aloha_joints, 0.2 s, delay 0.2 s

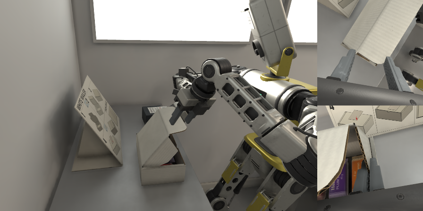R joints 77 34 -87 128 -157 96 90, 477 -92 119, 82 -4 -57, -4 -100 1, 2. L joints 86 43 -57 105 -87 92 -13, 465 119 245, 27 -40 -88, -94 -30 -15, 52. Torso joints 411. Base. Camera 677 694 551, -21 -90 -39, -98 22 3
[1.508, 0.753, -0.993, 1.837, -1.524, 1.600, -0.221, 0.48, 1.340, 0.596, -1.522, 2.226, -2.736, 1.678, 1.569, 0.02, 0.411, 0.000, 0.000, 0.000]

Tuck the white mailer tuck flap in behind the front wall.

[1.546, 0.505, -1.050, 1.605, -1.507, 1.633, -0.477, 0.48, 1.340, 0.595, -1.521, 2.224, -2.732, 1.676, 1.569, 0.00, 0.411, 0.000, 0.000, 0.000]
